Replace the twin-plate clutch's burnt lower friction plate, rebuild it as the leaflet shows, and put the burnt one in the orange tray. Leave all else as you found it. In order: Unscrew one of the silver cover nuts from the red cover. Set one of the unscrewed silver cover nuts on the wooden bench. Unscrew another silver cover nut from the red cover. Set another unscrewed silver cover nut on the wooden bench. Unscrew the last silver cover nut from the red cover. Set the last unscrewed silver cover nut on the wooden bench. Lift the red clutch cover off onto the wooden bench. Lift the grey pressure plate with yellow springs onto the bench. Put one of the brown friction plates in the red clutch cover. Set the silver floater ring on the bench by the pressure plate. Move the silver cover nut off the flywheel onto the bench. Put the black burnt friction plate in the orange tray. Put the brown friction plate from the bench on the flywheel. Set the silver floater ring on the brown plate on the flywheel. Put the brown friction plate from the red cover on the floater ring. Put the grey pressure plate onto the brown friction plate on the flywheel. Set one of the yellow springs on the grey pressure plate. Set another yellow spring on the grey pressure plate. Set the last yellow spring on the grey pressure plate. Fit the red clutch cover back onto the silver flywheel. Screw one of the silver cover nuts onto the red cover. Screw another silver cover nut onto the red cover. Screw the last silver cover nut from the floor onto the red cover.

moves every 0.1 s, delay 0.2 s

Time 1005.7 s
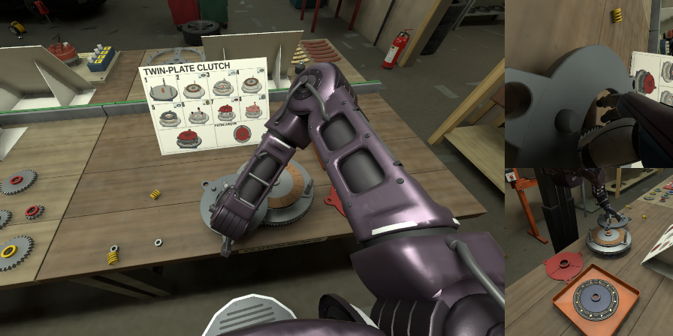C551 R488631320549580534424521561081t541511604i520608594m498601605r488593602l467604571e525545322 E487552

R500485499
R501487499
R501491499
R500492498
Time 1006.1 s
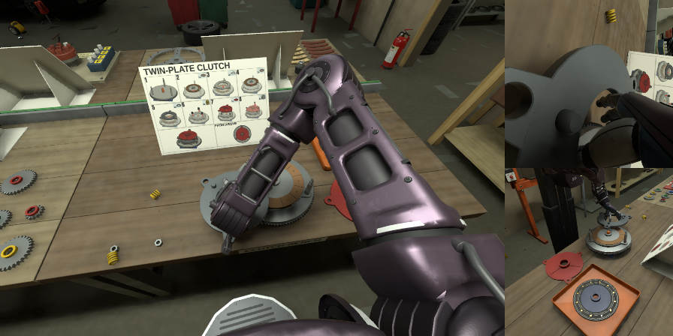C551 R489627321549580534423520561081t541511604i520608594m498601605r488593602l467604571e527542322 E487552

R499492498
R499492498
hold
hold
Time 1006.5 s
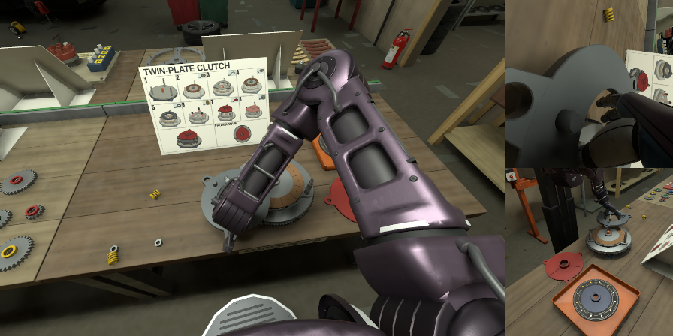C551 R489626321549580534423521561081t541511604i520608594m498601605r488593602l467604571e527541322 E487552

R498495498501500502500
hold
hold
R498494497500500501500
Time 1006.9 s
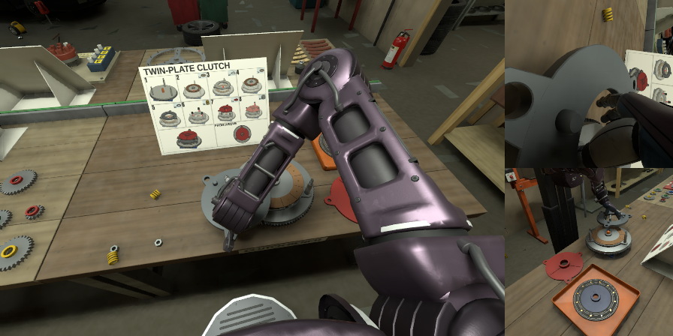C551 R489626321548581534423520561081t541511604i520608594m498601605r488593602l467604571e528541322 E487552

Re499493499
hold
hold
R499494497500501501500
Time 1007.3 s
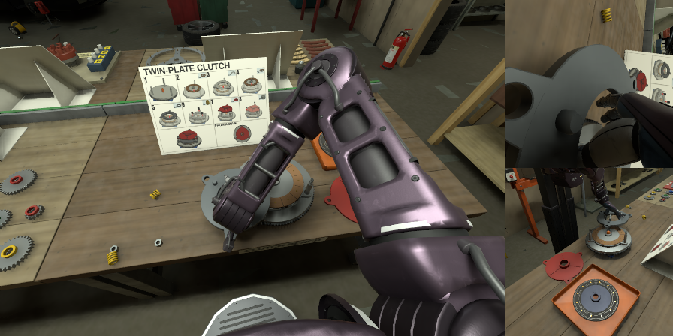C551 R489626321548581534423520561081t541511604i520608594m498601605r488593602l467604571e527540322 E487552

R499493497
R499492498500502501500
R499491498500503501500
R499490499500504502500
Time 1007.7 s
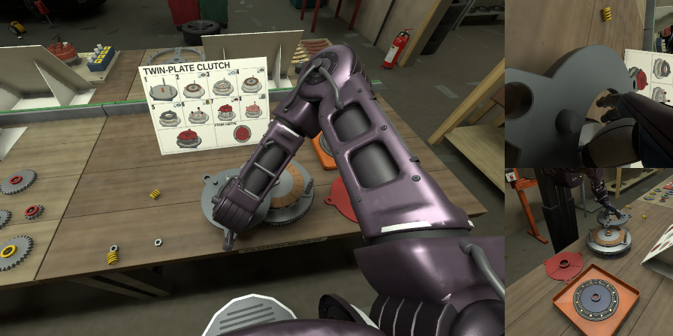C551 R490625321549581533424520562081t541511604i520608594m498601605r488593602l467604571e527539322 E487552

R500489499500505502500
R500488499500505501500
R500488498500505501500
R500488499500504501500e500488498
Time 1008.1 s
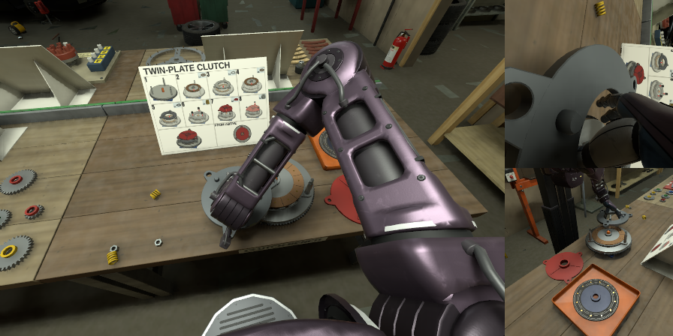C551 R490623321550582530428520566081t541511604i520608594m498601605r488593602l467604571e528538322 E487552

R500488499500504501500
R500488498500505502500
R501488498500505502500
R501488498500504501500e501489498
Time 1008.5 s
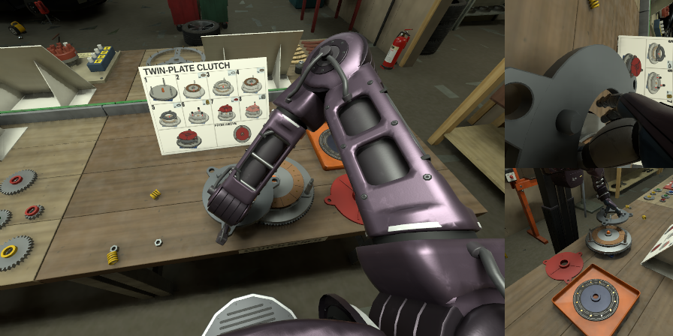C551 R491620321551582525433520571081t541511604i520608594m498601605r488593602l467604571e528535321 E487552

R499489499500503501500e498492497
R498491498500503501500e497493497
R498492498e497492497
Re497493498
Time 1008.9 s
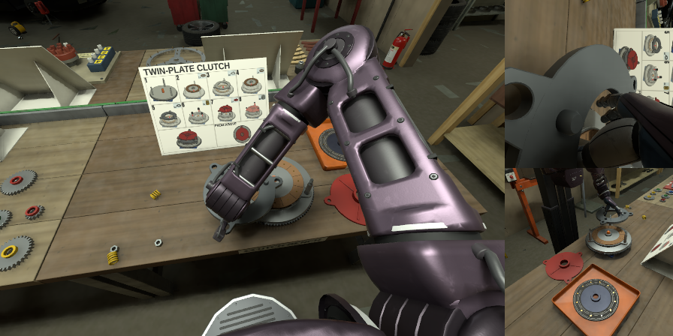C551 R492619322552582522436520574081t541511604i520608594m497601605r488593602l467604571e528533321 E487552

R499493498
hold
hold
hold
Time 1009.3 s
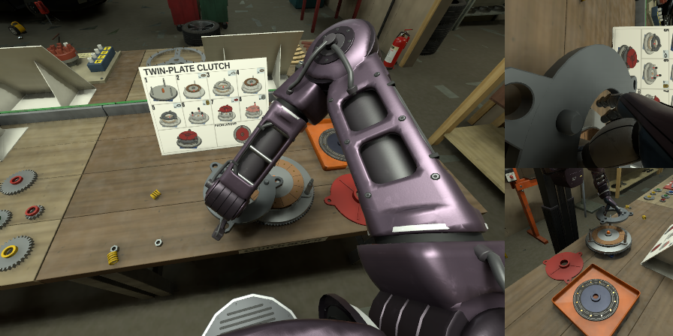C551 R492618322552582522437521575081t541511604i520608594m497601605r488593602l467604571e528532321 E487552

hold
hold
R498494497
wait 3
R499493498501501501500
R500492498501502501500
R500491499
R500490500500502501500e501493497
R500489500500503501500e499490496
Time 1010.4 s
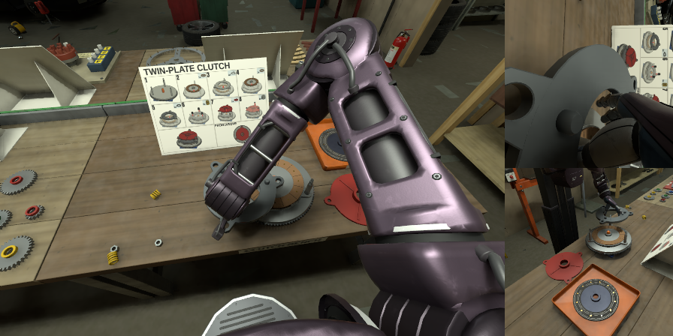C551 R493617321553582521438520576081t541511604i520608594m497601605r488593602l467604571e528531320 E487552

R501488500501503501500e498487495
R502488500501503501500e498487495
R503488501500504501500e499486495
R505489502500505501500e502490496
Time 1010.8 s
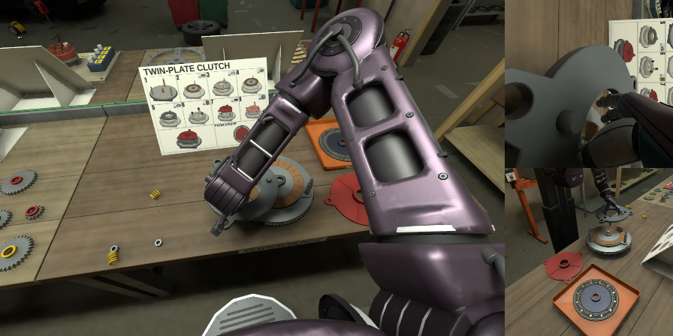C551 R493616322553582519440520578081t541511604i520608594m497601605r488593602l467604571e528528320 E487552

R505490503501506501500e504493497
R506492504501506501500e504494497
R506493504500506501500e502492496
R507493504500507501500e500491495
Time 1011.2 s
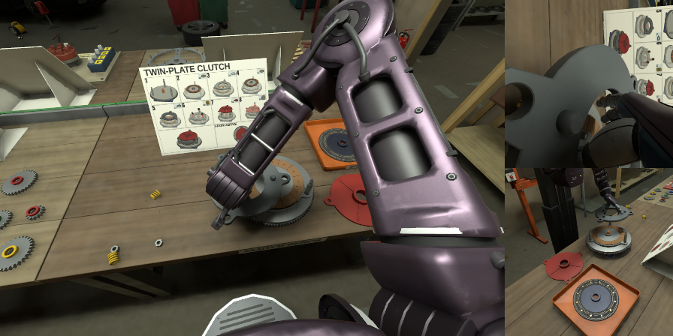C551 R496614324555582515447520582081t541511604i520608594m497601605r488593602l467604571e529524319 E487552

R507493504501507500500e499492495
R506493504501507501500e501495496
R506493505501508501500e504497498
R507494505501509501500e505499499
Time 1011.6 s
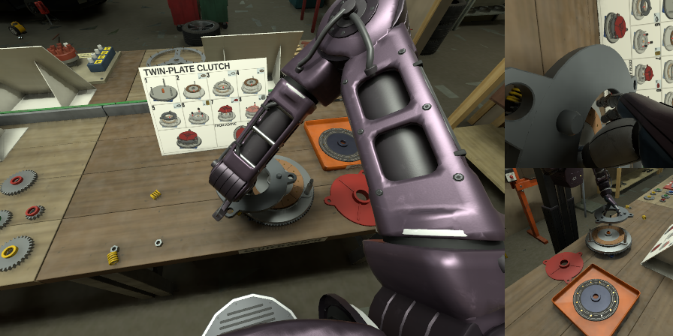C551 R500613326556582509454521586081t541511604i520608594m497601605r488593602l467604571e529522318 E487552

R507495505501508501500e505501499
R508495504501508501500e506500499
R508494504501508501500e506499499
R507494505501508500500e506500500
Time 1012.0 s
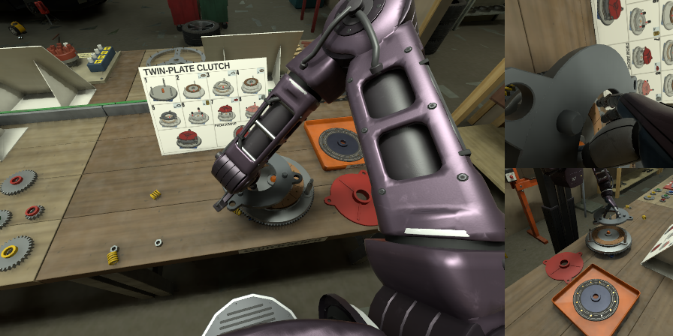C551 R503613328557582503465521591081t541511604i520608594m497601605r488593602l467604571e531522318 E487552

R506494505501507500500e505500499
R506494505501507501500e506499499
R507494504501507501500e506499499
R507494504501506501500e506499499
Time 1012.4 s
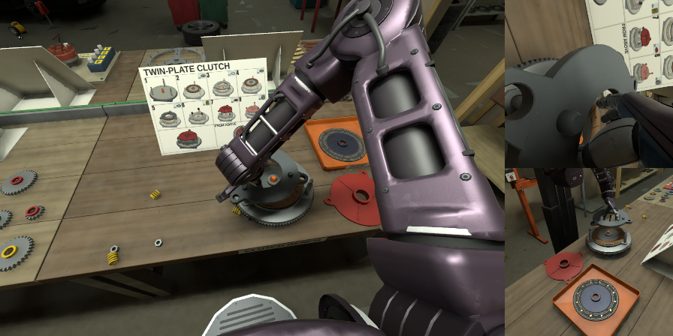C551 R507613331557582496477521595081t541511604i520608594m497601605r488593602l467604571e534522318 E487552

R507494504501505501500e505500498
R505494504501505501500e505500498
R505495504501504500500e504500499
R504495503501503500500e503501500
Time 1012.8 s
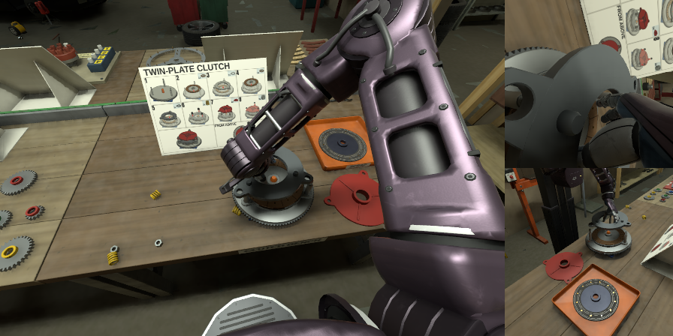C551 R511614333556582491484521596081t541511604i520608594m497601605r488593602l467604571e536523318 E487552

R503495502502503501500e503500499
R503496502502503501500e502500499
R503496502e502500499
R502495502501502500500e502500500
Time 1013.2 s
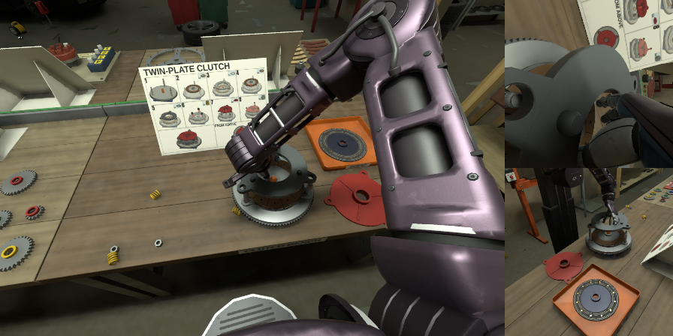C551 R513614335556582488490521597081t541511604i520608594m497601605r488593602l467604571e538523318 E487552

R501495501e502500499
Re501499499
hold
R498493498
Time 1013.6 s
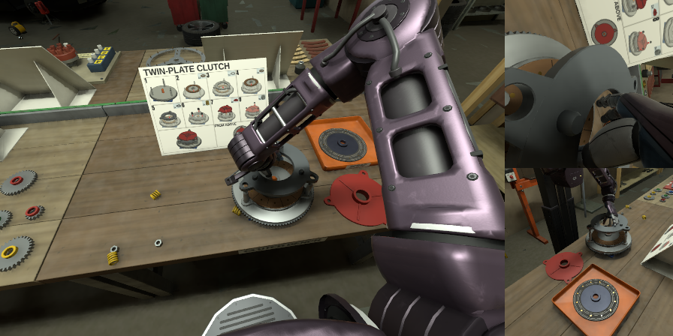C551 R515615336556582486492521597081t541511604i520608594m497601605r488593602l467604571e539524318 E487552

hold
hold
R498495498501500500500
R498495498500500499500
R497496498
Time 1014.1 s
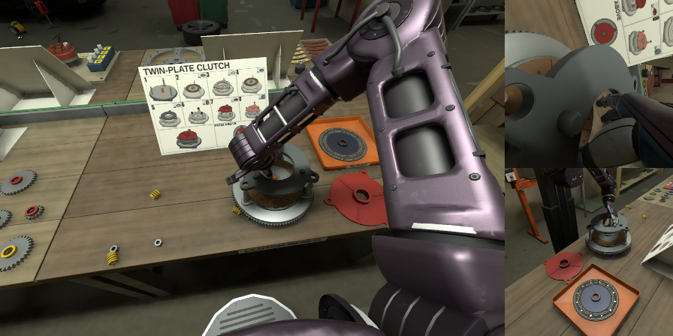C551 R515614336556582486492521597081t541511604i520608594m497601605r488593602l467604571e539523318 E487552

R497497498
R497497498
R498497498
R498497498
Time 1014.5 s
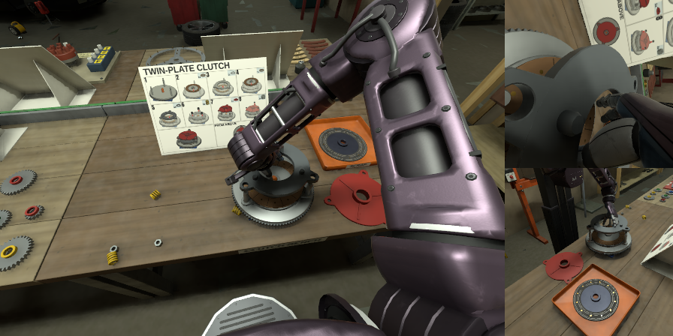C551 R515615336557581486493522597081t541511604i520608594m497601605r488593602l467604571e539524318 E487552

R498498498
R498498498
R498499498
R498499498
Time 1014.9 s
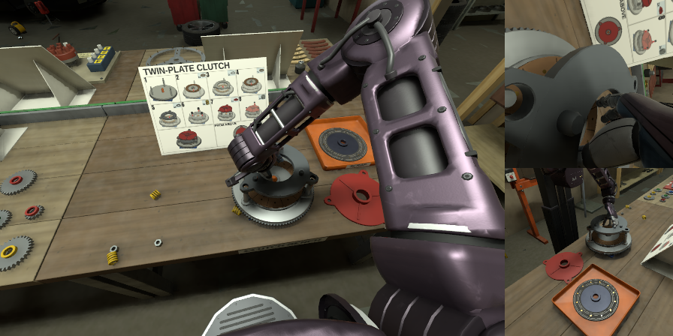C551 R515616336557581486493522597081t541511604i520608594m497601605r488593602l467604571e538525319 E487552

R497498499
R497497499
R497497499
R498497498
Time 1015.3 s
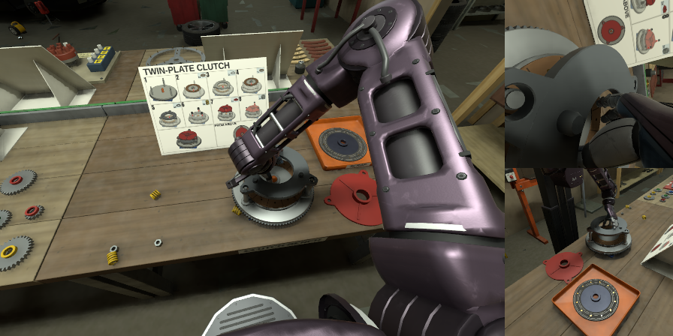C551 R515618336557581486493522597081t541511604i520608594m497601605r488593602l467604571e538527319 E487552

hold
R498495499
hold
hold
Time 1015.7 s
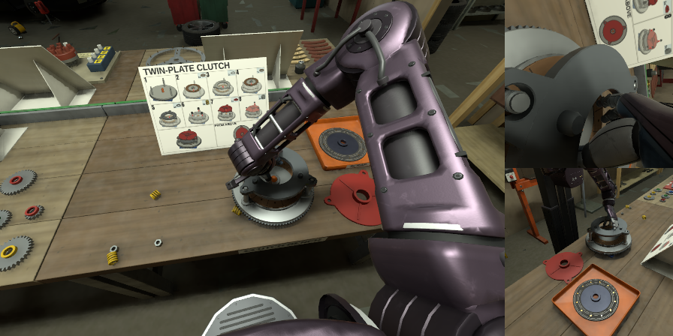C551 R515619336557581486493522597081t541511604i520608594m497601605r488593602l467604571e538527319 E487552

R498494498
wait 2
R499495498
R499496498
R499497498e498500500
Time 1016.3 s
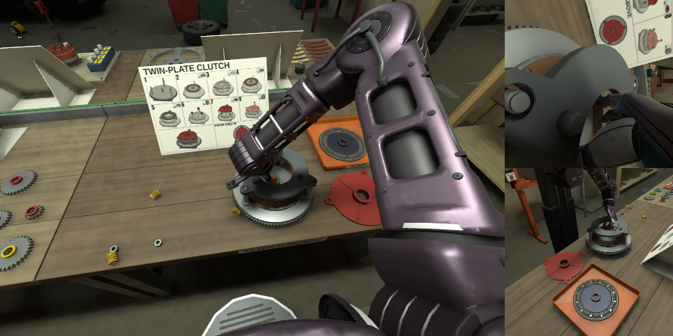C551 R515619336557581486493522597081t541511604i520608594m497601605r488593602l467604571e538527319 E487552

R498497498e497500500
R498497498e498501500
R498498498e498502499
R498498499e498502500
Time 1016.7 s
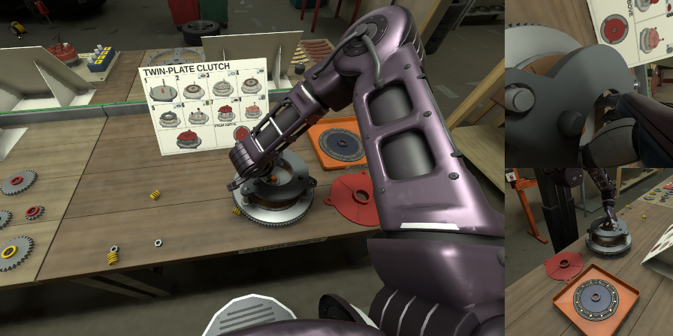C551 R515621336557581486493522597081t541511604i520608594m497601605r488593602l467604571e537528320 E487552

R498498499e499502500
R498497499e499502500
R498498498e499502500
R498497498e499501500
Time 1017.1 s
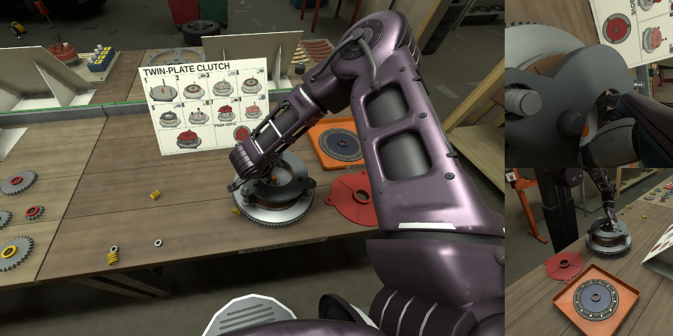C551 R515622336557581485493523597081t541511604i520608594m497601605r488593602l467604571e537530320 E487552

Re499501500
R498496498
hold
hold
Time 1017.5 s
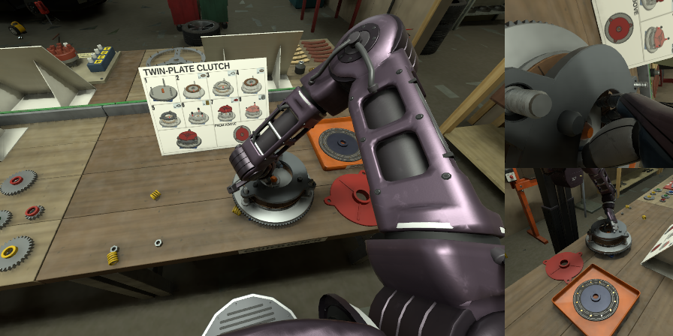C551 R515624336557581486493522597081t541511604i520608594m497601605r488593602l467604571e537531320 E487552

Rt504460484i501500501m505514492r502518490
Ri502499501m509514492r503518490
Rt503461482m510514491r503518490
R496495498501499501500t488474494i500483509m503492499r498497499l503484512
R494495499t468494502i499471510m500476500r495456493l511448513
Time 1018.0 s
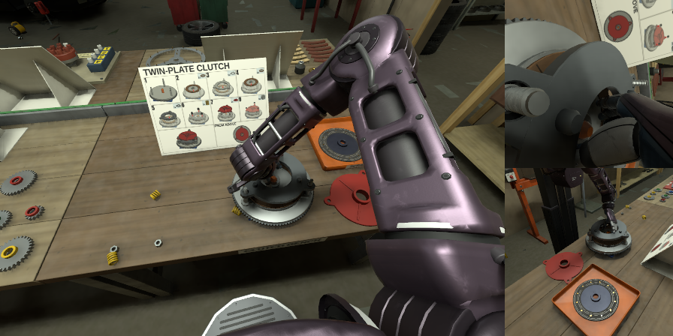C551 R516623336557581485494522597081t544504602i521607595m505602605r495594601l467604571e536531320 E487552

R494494501r496441465l514433486
R495495500t479494500i501484503r500454454l510450465
R498500501498499500500t493499499i500495500m500495500
R498502503r501499485
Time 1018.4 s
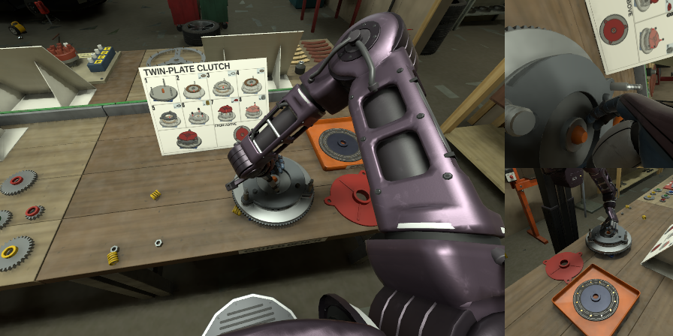C551 R514622338556582487493521598066t514500605i520578605m505578605r491535570l482535564e537530321 E487552

R497501503r500500496
R497498501t500507500i500495500m500495499
Rt501524498i499487500m499488498r500500498l501500498
R499498499t500500499i500501500m500501500r500500499l501500500
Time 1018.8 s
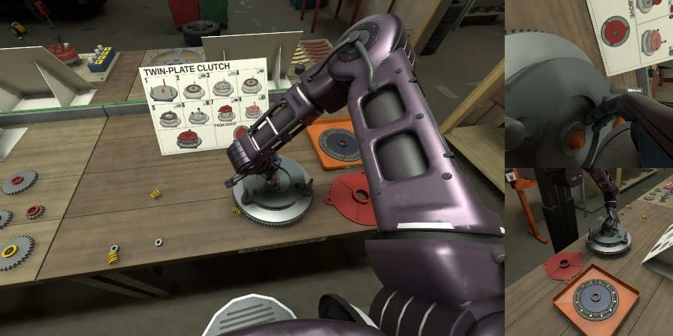C551 R514622339557581485493522597059t512503605i520575605m506575605r492534556l482533550e536530321 E487552

Rt500493500r500500501
Ri501508500r500500501l500500501
Ri500502500
hold
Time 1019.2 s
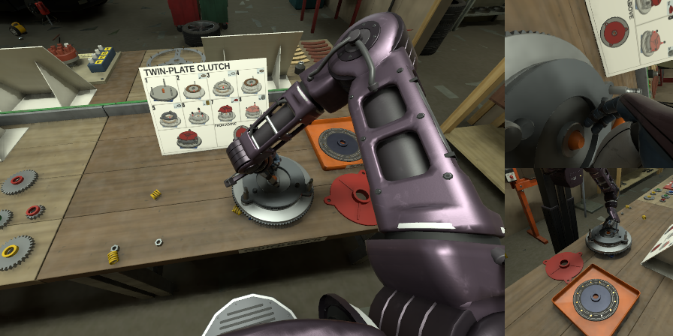C551 R514622340556581485493522597056t513506605i520575605m505574605r492534555l483533550e536530321 E487552

hold
E502500
E516501
E543502
E576504
E608505
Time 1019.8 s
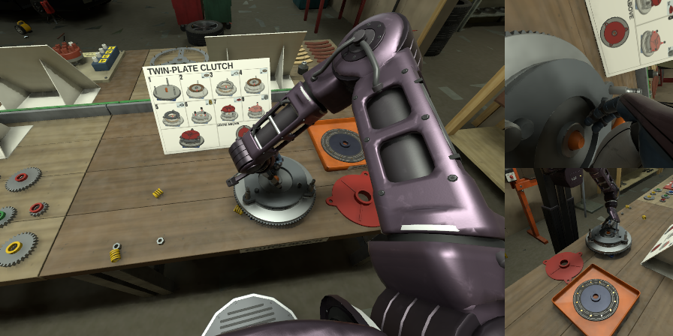C551 R517622339556581484496522597060t513503605i520576605m506575605r492534556l482533550e539530320 E489552

E633506
E646507
E644507
E630506
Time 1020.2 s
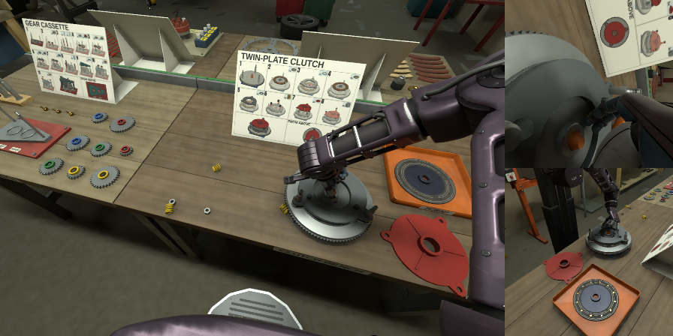C552 R568621314540581457546522586060t513503605i520576605m506575605r492534556l482533550e577530286 E519553

E604505
E570503
hold
R499499500
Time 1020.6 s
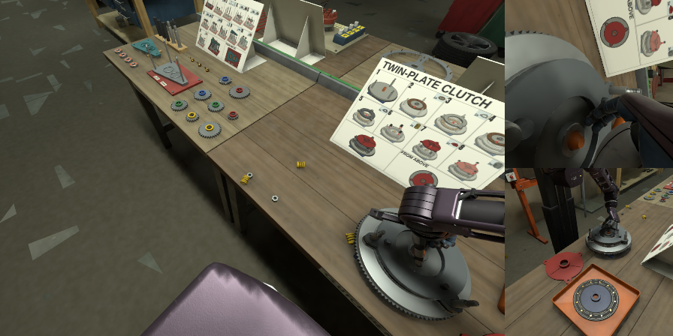C554 R596621275517581444579522557060t513503605i520576605m506575605r492534556l482533550e592529245 E545555

hold
hold
hold
hold
hold
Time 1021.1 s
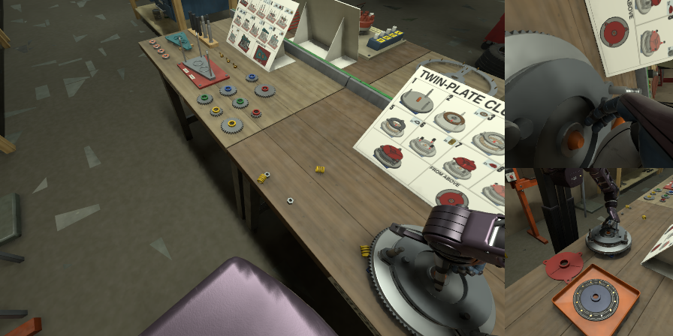C554 R599621266512581443584522550060t513503605i520576605m506575605r492534556l482533550e593529237 E550555

R499494500
R498488500e497489498
R498483501
R497481501500499500500
R498478502502498502500
R497475504504497505500
